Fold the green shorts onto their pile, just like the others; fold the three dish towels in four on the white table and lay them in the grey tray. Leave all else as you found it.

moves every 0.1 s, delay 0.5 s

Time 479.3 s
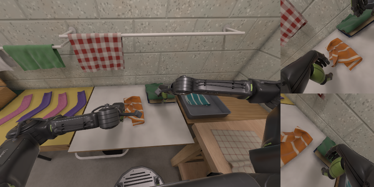C545 R535612350498600504473496596037t515521624i521573625m504573625r488573622l472575609e612550297 L477620322500600506509506401030t515475624i521430625m504430625r488430621l472428609e402587285 E492545

R510499491500498500500 L512510502500496499500
R504499495
hold
hold
hold
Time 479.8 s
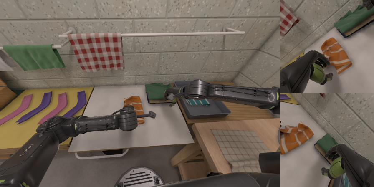C545 R544612343498600503468496595037t515521624i521573625m504573625r488573622l472575609e621551285 L488627323499600504518505402030t515475624i521431626m504431625r488430621l472428609e417592290 E492545

hold
hold
R498499499 L498499499
hold
hold
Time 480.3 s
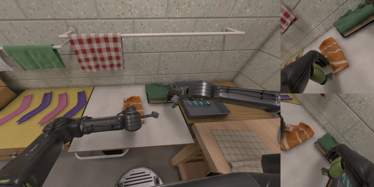C545 R547612341498600503466496594037t515521624i521573625m504573625r488573622l472575609e623551281 L491630324499600504522504402029t515475624i521431626m504431625r488430621l472428609e421594291 E492545

R499498498
hold
Li500501500r500501500l501501500
L501502499500499500500t500499500m500501500
L503506499500498500500i500501500m501500500r500502500l500502500
L504509500500497500500t500495499i500503499m500501500r500501500
L504511500500496500500t499500500i500501500m499500500r500501500
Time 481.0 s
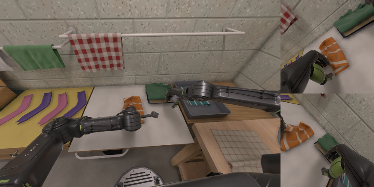C545 R547612341498600503466496594037t515521624i521573625m504573625r488573622l472575609e623551281 L491630324499600504522504402029t515475624i521431626m504431625r488430621l472428609e420594290 E492545

L503512500t500497500i500503500m500501500
R499499499 L501512500500498500500t500493498i500504499m500502499
L500511500t500501500i500499500m501500500
L500511500t500503500m500501500
L499510500
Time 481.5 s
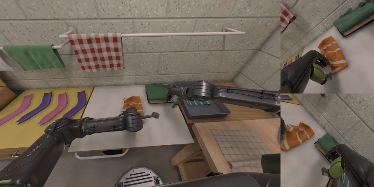C545 R547612341498600503466496594037t515521624i521573625m504573625r488573622l472575609e623551281 L492632324499600504523504403028t515474624i521433626m504431625r488432621l472430609e422596290 E492545

L499508499t500501501
L499504499t500500501
hold
hold
hold
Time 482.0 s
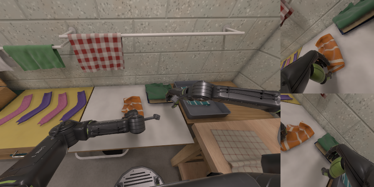C545 R547612341498600503466496594037t515521624i521573625m504573625r488573622l472575609e623551281 L493640325499600504527504404024t515472624i521434625m504432625r488433621l472430609e424599289 E492545

L499500499
L499501499
L499502499
hold
L500502499
L500502499
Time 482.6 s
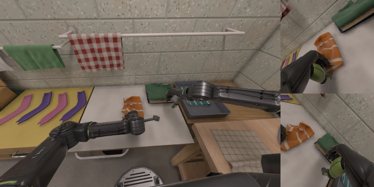C545 R547612341498600503466496594037t515521624i521573625m504573625r488573622l472575609e623551281 L493642325499600504527504404025t515473625i521433625m504433625r488433621l472430609e424600288 E492545

L499502499
L499502499
hold
hold
Lt500496499i500501500r500506500l500506500
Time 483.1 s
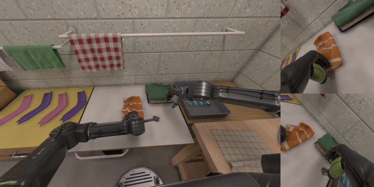C545 R547612341498600503466496594037t515521624i521573625m504573625r488573622l472575609e623551281 L493644325499600504528504404025t515473625i521433625m504433625r488433621l472430609e424600288 E492545

L499502500500500501500t501491498i500504499m500501500
L498502501501500501500t501485496i500507498m500503499
L499501501t502482494i500509497m500505498
L499501500i500508498
L499501500r500501500l500501500
L498500500501500500500t500496499i500504499m500502500
L498501501i500504499r500502500l500502500
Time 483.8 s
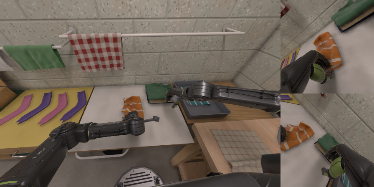C545 R547612341498600503466496594037t515521624i521573625m504573625r488573622l472575609e623551281 L493644325499600504528504404021t515470624i521435625m504433625r488437621l472435610e424601288 E492545

Lt500495499i500505499m500502500
L498501501m500502500r500502500l501502500
L498501502501500500500t501494498i499505499m500502500r500502500l501502500
Lt501493497i499505499m500502500r500502500
L498501501m500502500l500502500
